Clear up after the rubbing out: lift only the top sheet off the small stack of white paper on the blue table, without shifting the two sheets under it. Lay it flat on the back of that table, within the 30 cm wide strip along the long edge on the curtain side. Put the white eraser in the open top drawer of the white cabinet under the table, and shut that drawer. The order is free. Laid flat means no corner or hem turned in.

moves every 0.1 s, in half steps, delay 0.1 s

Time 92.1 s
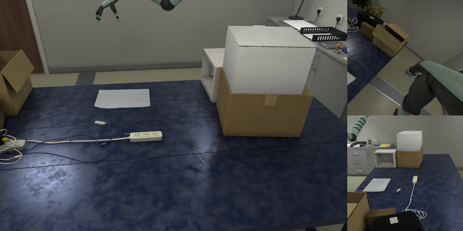C533 R406606672500600500401500487096t515488623i526605624m505606625r484606622l460602603e495583688

hold
B500499502
B501495506
B502490513
B502485519
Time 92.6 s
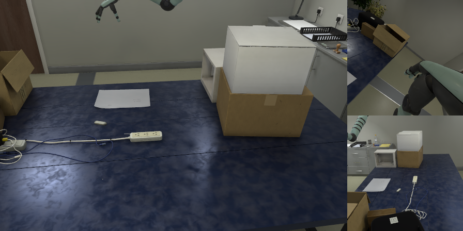C533 R406606672500600500401500486096t515488623i526605624m505606625r484606622l460602603e494583688

B503480526
B504476532
B505471538
B506467543
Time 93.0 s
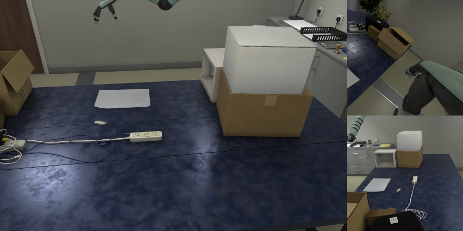C533 R404606667500600500403500477096t515488623i526605624m505606625r484606622l460602603e491583691

B507463548
B508460553
B509456558
B510452563
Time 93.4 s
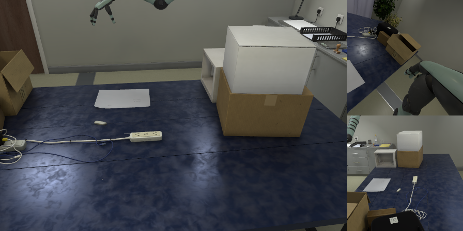C533 R401606659500600500407500462096t515488623i526605624m505606625r484606622l460602603e484583695

B510449567
B511447570
B512445573
B513443576
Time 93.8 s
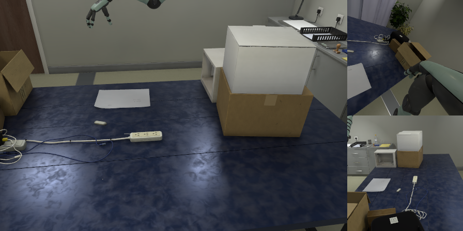C533 R399606647500600500418500443096t515488623i526605624m505606625r484606622l460602603e473583700

B513441579
B513439580
B513438581
B514438582
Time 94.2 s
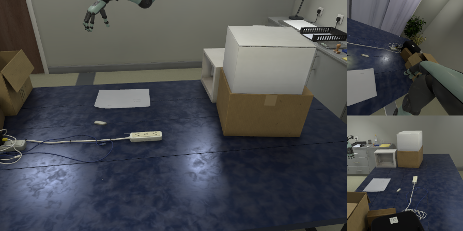C533 R400606632500600500434500425096t515488623i526605624m505606625r484606622l460602603e459583702

B514438583
B514438583
B514438582
B514439581
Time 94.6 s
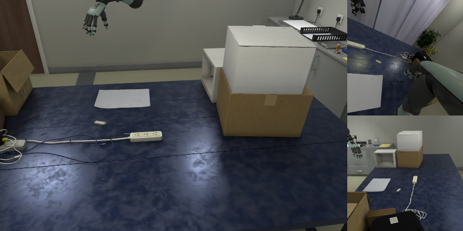C533 R405606618500600500455500411096t515488623i526605624m505606625r484606622l460602603e444583700

B513441579
B512442577
B512444574
B511446571
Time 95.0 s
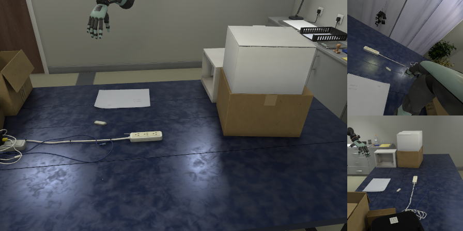C533 R413606607500600500478500402096t515488623i526605624m505606625r484606622l460602603e430583695

B511449568
B510451565
B509455560
B508458555
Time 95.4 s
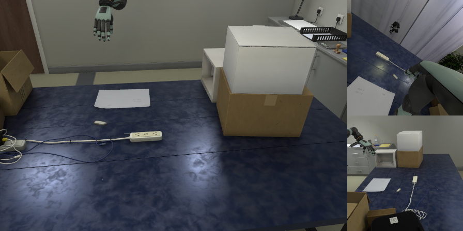C533 R422606598500600500499500400096t515488623i526605624m505606625r484606622l460602603e420583688

B507462550
B506466545
B506470540
B505474534
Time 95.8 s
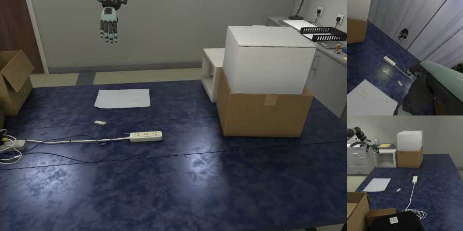C533 R429606593500600500514500401096t515488623i526605624m505606625r484606622l460602603e413583682

B503479527
B502484521
B502489515
B501493509
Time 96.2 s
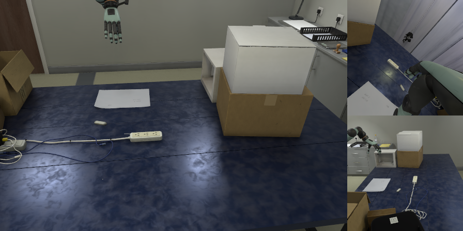C533 R433606591500600500522500402096t515488623i526605624m505606625r484606622l460602603e410583678

hold
hold
hold
hold
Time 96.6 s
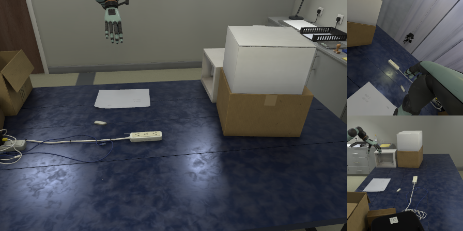C533 R434606591500600500523500403096t515488623i526605624m505606625r484606622l460602603e410583677

hold
R500504500
R500516500e500516500
R500530500e499530498
R500542500e501542502
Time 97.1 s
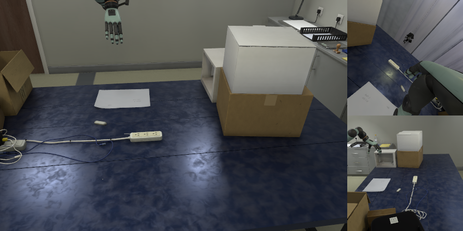C533 R434608591500600500523500403096t515488623i526605624m505606625r484606622l460602603e410584678

R500550500e502552511
R500548500e502548508
R500540500e501540502
R501536497e500538500
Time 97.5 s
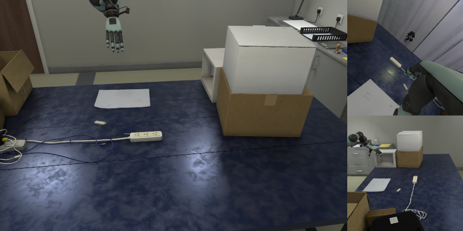C533 R433618591500600500523500403096t515488623i526605624m505606625r484606622l460602603e410594679

R500540500e500540500
R501540502e499540498
R500542500e500542500
R500540500e500540500
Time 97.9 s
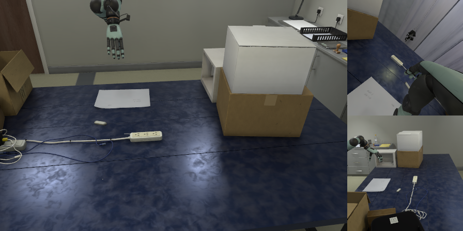C533 R434627591500600500523500403096t515488623i526605624m505606625r484606622l460602603e410603679

R500540500e500540500
R499536498e499536498
R500528500e499530491
R500514500e498516489
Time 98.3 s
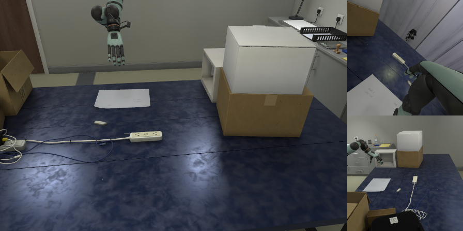C533 R434636591500600500523500403096t515488623i526605624m505606625r484606622l460602603e410612679

hold
hold
hold
hold
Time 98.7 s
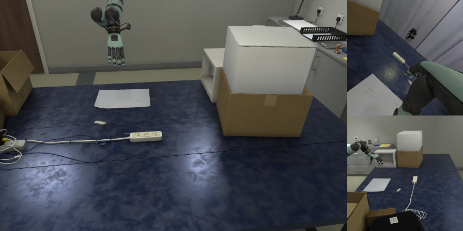C533 R434637591500600500523500403096t515488623i526605624m505606625r484606622l460602603e410614677

R500504500
R499516503
R500530504500502500500
R500540504500504500500
